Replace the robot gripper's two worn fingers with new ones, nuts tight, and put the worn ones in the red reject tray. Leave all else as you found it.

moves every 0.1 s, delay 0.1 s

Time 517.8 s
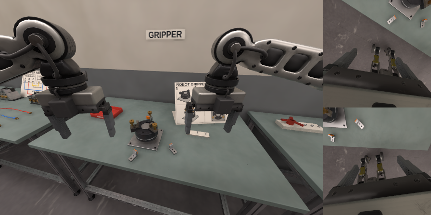C529 R534554311500600500600500505110e599517287 L450552304500600500600500505110e390524276 E497529

hold
E501511
E504536
E508566
E511588
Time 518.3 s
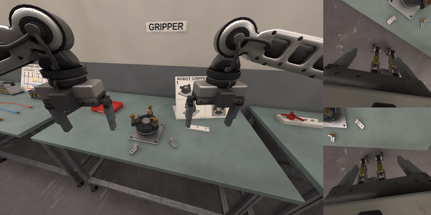C531 R534553311500600500600500504110e600516287 L451551305500600500600500505110e390523277 E497533

E511589
E508568
hold
hold
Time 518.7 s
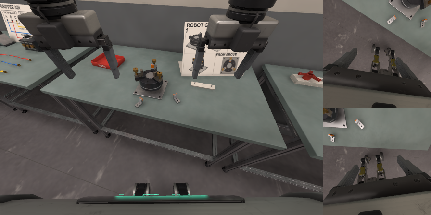C552 R539547314500600500600500500110e604509287 L455545311500600500600500500110e393516286 E500553

hold
hold
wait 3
B500500503
B500500510
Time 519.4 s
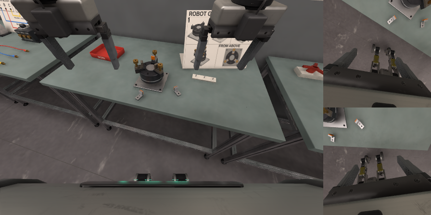C555 R541547315500600500600500499110e605509287 L457545313500600500600500499110e395516289 E500555

B500500520
B500500530
R499500500 L499500500 B500500540
B500500549
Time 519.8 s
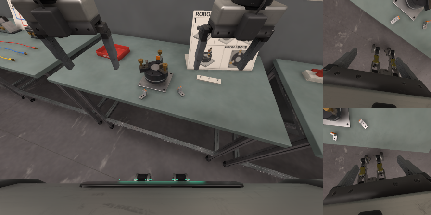C555 R540544318500600500600500502110e604506294 L457542313500600500600500502110e394513285 E500555

B500500557
R499500500 L499500499 B500500563
B500500569
B500500574
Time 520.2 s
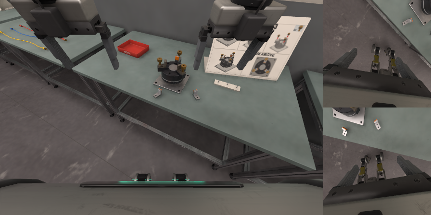C555 R536546315500600500600500502110e601508289 L452543311500600500600500502110e391515285 E500555

B500500578
B500500580
B500500581
B500500581
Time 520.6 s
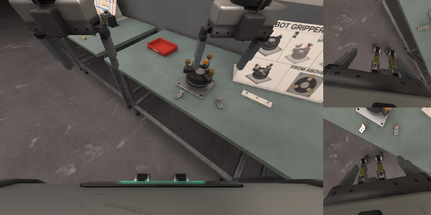C555 R536546315500600500600500503110e601508291 L452543310500600500600500503110e391515282 E500555

B500500580
B500500576
B500500572
B500500567
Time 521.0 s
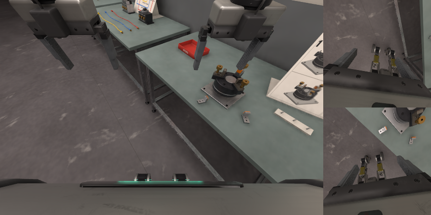C554 R533544314500600500600500502110e598506289 L450542310500600500600500502110e388513283 E500555

B500500560
B500500552
B500500544
B500500536
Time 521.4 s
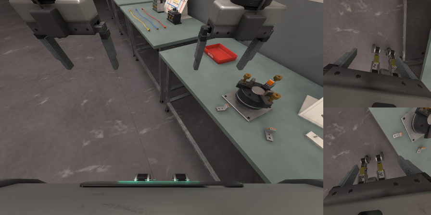C555 R536545316500600500600500503110e602508291 L453543311500600500600500503110e391515284 E500555

R501500500 L501500501 B500500526
B500500516
B501500506
R501500500 L501500500 B508500501
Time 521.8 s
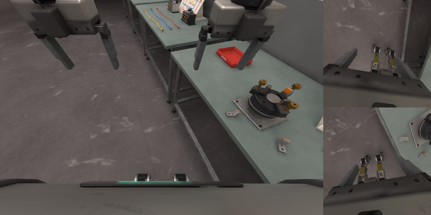C555 R536544317500600500600500501110e601506291 L453542314500600500600500501110e391514288 E500555

B520500499
B534500499
B546500499
B555500500
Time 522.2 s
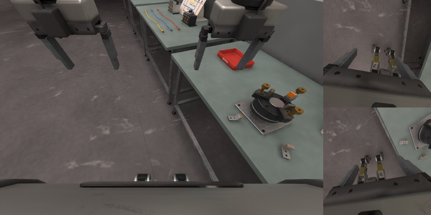C555 R538542317500600500600500500110e603504291 L455540315500600500600500500110e393512290 E500555

B560500500
B563500499
B562500499
B558500500
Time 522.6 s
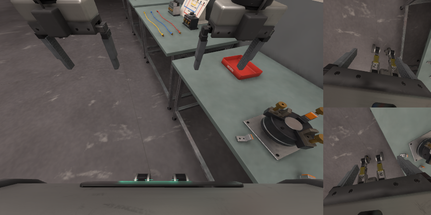C555 R537548317500600500600500499110e602510289 L454545314500600500600500500110e392517290 E500555

B550500500
B540500499
B529500499
B516500500
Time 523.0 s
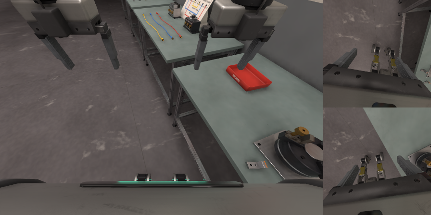C555 R539545318500600500600500501110e604507291 L456543315500600500600500501110e394514288 E500555

B504500499
B499500494
B500500486
B503500478
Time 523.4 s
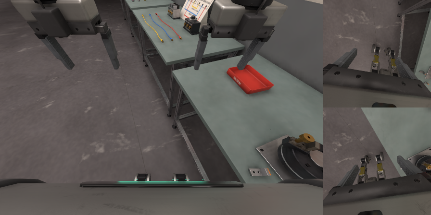C555 R536549314500600500600500499110e600511287 L452546312500600500600500499110e390518287 E500555

B505500471
R501500500 B505500464
L501500500 B505500458
B506500451
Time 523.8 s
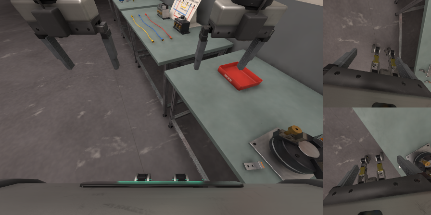C554 R537547314500600500600500495110e602509282 L454545315500600500600500496110e392516294 E500555

B507499445
B508499440
B508500435
B508500430
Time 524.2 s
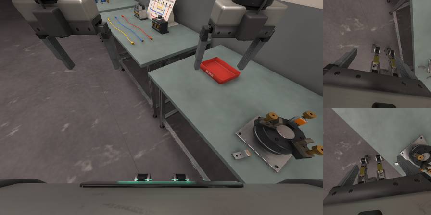C555 R541544315500600500600500499110e606507287 L458542314500600500600500499110e396514289 E500555

R500500499 L500500500 B508499426
B509499423
B509499420
B510499418
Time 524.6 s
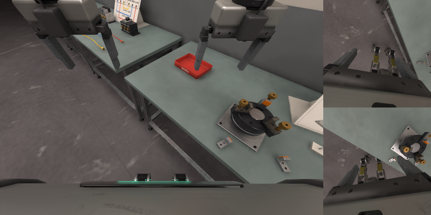C555 R543547313500600500600500497110e606509285 L459544313500600500600500498110e396516289 E500555

B510500417
B510500416
B510499415
B510499415
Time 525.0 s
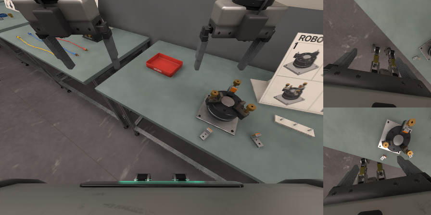C555 R542546309500600500600500496110e606508280 L459544310500600500600500496110e396515288 E500555

R501500500 B510499417
B509499419
B509499421
B509500424
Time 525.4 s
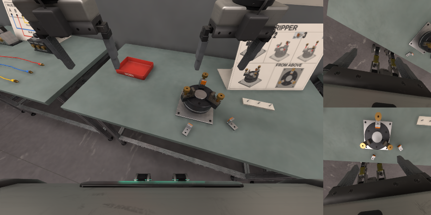C555 R544547313500600500600500496110e607509283 L460545314500600500600500496110e397516291 E500555

B509500428
B508499432
B507499437
R500500500 B507500442
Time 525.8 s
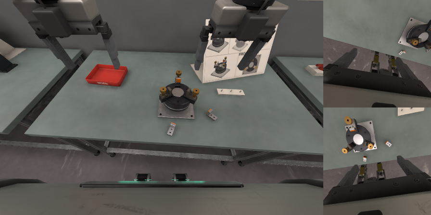C556 R544547313500600500600500498110e608509284 L460544313500600500600500498110e398516289 E500555

B506500447
B506500453
B505500460
R500500500 B504500467
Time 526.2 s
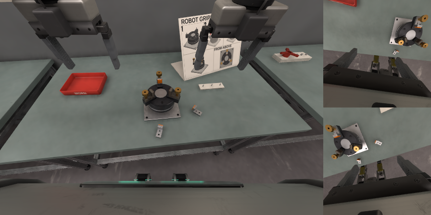C554 R538546315500600500600500499110e602509288 L454544313500600500600500499110e392516288 E500555

L499500499 B503500474
L499500499 B502500482
B501500489
R499500500 L499500500
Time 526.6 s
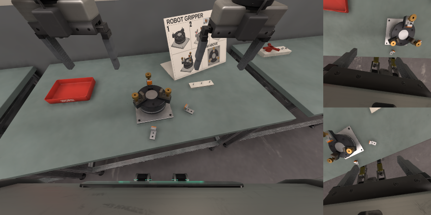C556 R536543311500600500600500499110e600505283 L452541309500600500600500499110e390512284 E500555

hold
hold
hold
R499500500500500500497 L499500500500500500497
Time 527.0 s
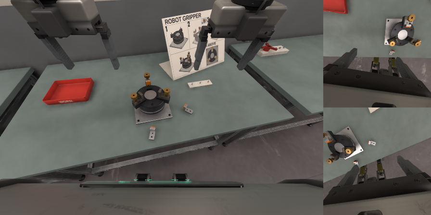C556 R535543311500600500600500500110e600505284 L452541309500600500600500500110e389512283 E500555

R492502500500503500500 L494501501e495497494
R484505500500506500491 L487503501500500500494e490494488
R474508500500509500500 L480503501e486494483
R468509501500512500493 L476504501500500500495e484496480
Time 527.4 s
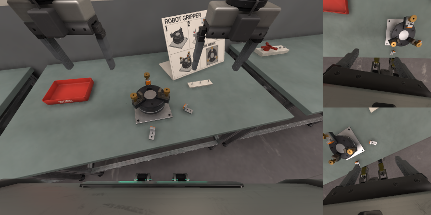C556 R532544311500600500600500495101e597504286 L449541309500600500600500500101e387511281 E500555

R465510501500513500500 L474504502
R463511501500513500494 L474503502500500500494
R464511500500513500500 L474503502
R464511500500513501494 L474504502500500500494
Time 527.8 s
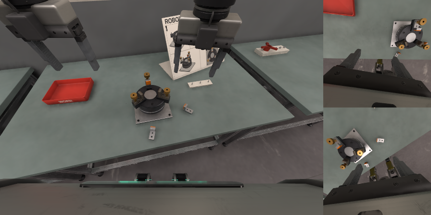C556 R517548311500600500597500477088e586503293 L438542310500600500600500500090e381511273 E500555

R465510500500513501500 L473504502
R466510499500513500494e470496510 L473504502500500500494
R466510500501513500500 L473505502
R466510500501513500493 L474506500500500500491
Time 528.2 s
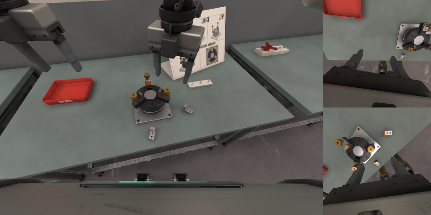C556 R502552311500600499591500458076e572502298 L427544310501600500600499500078e376514266 E500555

R466511501500513501500 L475507500
R466511502500513501492 L476507501500500501491
R467513502500512500500 L476509501
R468516501500512500493 L476510500500500500494
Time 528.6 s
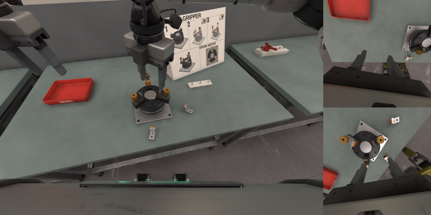C556 R487557312500600500581500441061e558503301 L416547311500600500600500500060e372517259 E500555

R471517501500511501500 L478510500
R475515501501509501496 L481508501500500500496
R481512501501507500500 L486506501
R486509500500505500500 L489505500
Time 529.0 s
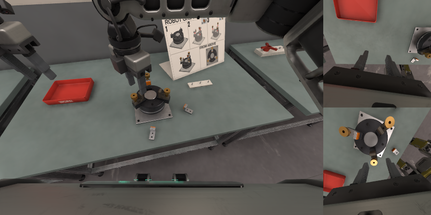C556 R475564312500600500570500429050e546506302 L406551311501600500600499500050e370520253 E500555

R492504500
R498501500
L500500500
L500500500
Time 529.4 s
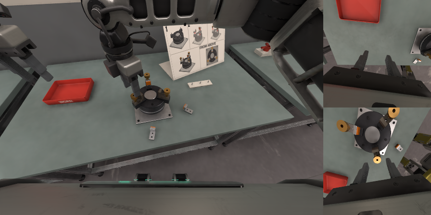C556 R471567312500600500567500426050e542508302 L404553311500600500600500500050e369520252 E500555

R500500500500500500497
R500503500
R500507500500501500495
R499509500
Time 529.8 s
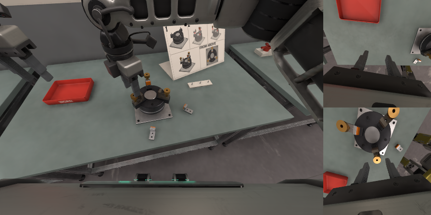C556 R471567312500600500567500426047e542508302 L403553311500600500600500500050e369520252 E500555

R499509500500500500496
R499509500
R500509500500500500497
R500509500
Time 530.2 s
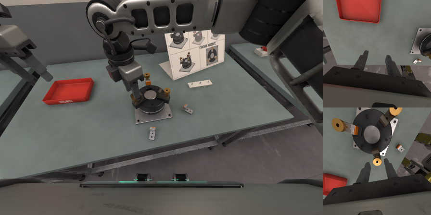C556 R470571312500600500567500425039e542510303 L403553311500600500600500500050e369520252 E500555

R499509500
R499506500
R500502500
hold
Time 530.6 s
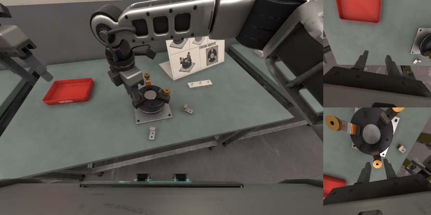C556 R470574312500600500567500425036e541512303 L403553311500600500600500500050e369520252 E500555

hold
R500500500500500500464
hold
hold
hold
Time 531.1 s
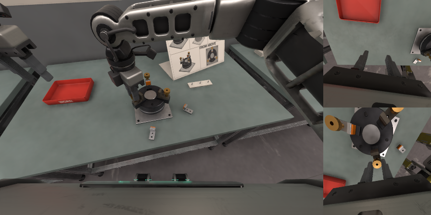C556 R470574312500600500567500425024e541512303 L403553311500600500600500500050e369520252 E500555

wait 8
R500500500500498500500
R499500500500496500500
R499500500500495500500
R499500500500495500500
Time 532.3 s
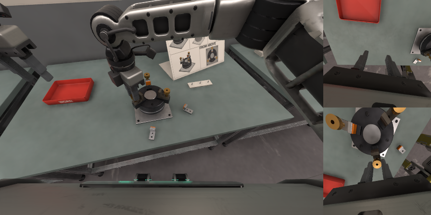C556 R470574312500600500569500428024e541512303 L403553311500600500600500500050e369520252 E500555

hold
hold
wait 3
R500500500500499500505
hold
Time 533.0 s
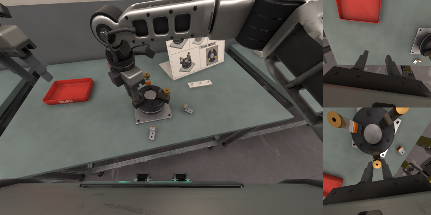C556 R470574312500600500571500430024e541512303 L403553311500600500600500500050e369520252 E500555

hold
hold
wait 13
R500500500500497500500
R500500500500491500500
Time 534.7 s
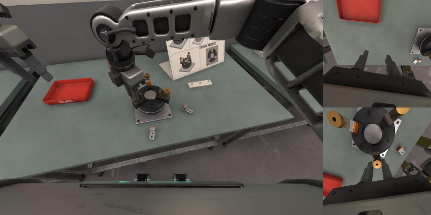C556 R470574312500600500572500431024e541512303 L403553311500600500600500500050e369520252 E500555

R500500500500486500500
R499500500500484500500
R499500500500484500500
R499500500500484500500
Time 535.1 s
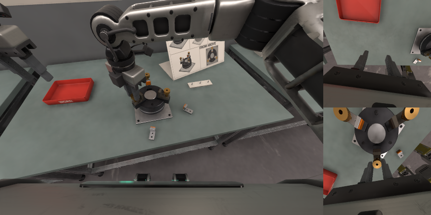C556 R470574312500600500583500444024e541512303 L403553311500600500600500500050e369520252 E500555

R500500500500484500500
R500500500500484501500
R500500500500484500500
R500500500500485500500
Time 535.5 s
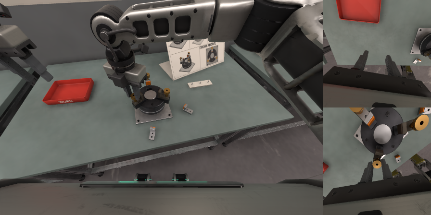C556 R470574312500600500594500465024e542513303 L403553311500600500600500500050e369520252 E500555

R500500500500485500500
R500500500500484500500
R500500500500484500500
R500500500500485500500
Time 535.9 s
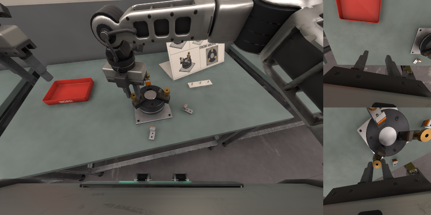C556 R470574312500600500599500488024e542514303 L403553311500600500600500500050e369520252 E500555

R500500500500485500500
R500500500500484500500
R500500500500484500500
R500500500500485500500
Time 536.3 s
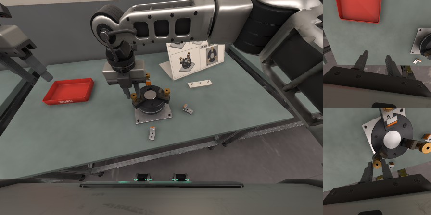C556 R471574312500600500599500514024e542515304 L403553311500600500600500500050e369520252 E500555

R500500500500488500500
hold
hold
hold
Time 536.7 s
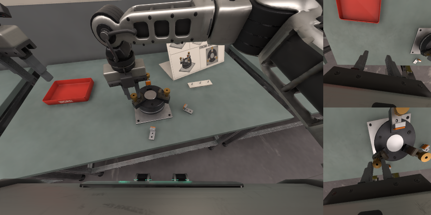C556 R471574312500600500596500527024e542515304 L403553311500600500600500500050e369520252 E500555

R500500500500493500500
R500499500500481500500
R500499500500472500500
R500499500500469500500
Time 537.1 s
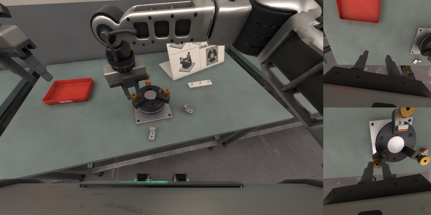C556 R471574312500600500592500540024e542515304 L403553311500600500600500500050e369520252 E500555

R500499500500469500500
R500499500500469500500
R500500500500476500500
R500500500500488500500
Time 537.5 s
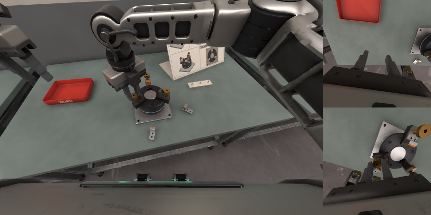C556 R471574312500600500565500576024e542516304 L403553311500600500600500500050e369520252 E500555

hold
hold
R500500500500500500514
hold
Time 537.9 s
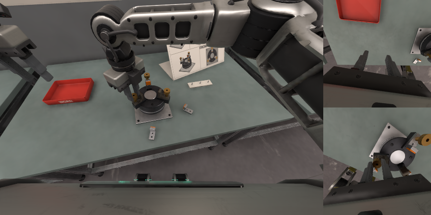C556 R471574312500600500556500583024e542517304 L403553311500600500600500500050e369520252 E500555

hold
hold
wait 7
R500500500500507500500
R500500500500519500500
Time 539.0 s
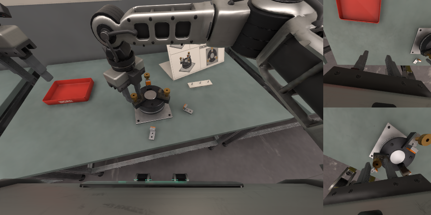C556 R471574312500600500556500583038e542517304 L403553311500600500600500500050e369520252 E500555

R500500500500528500500
R500500500500531500500
R500500500500531500500
R500500500500531500500
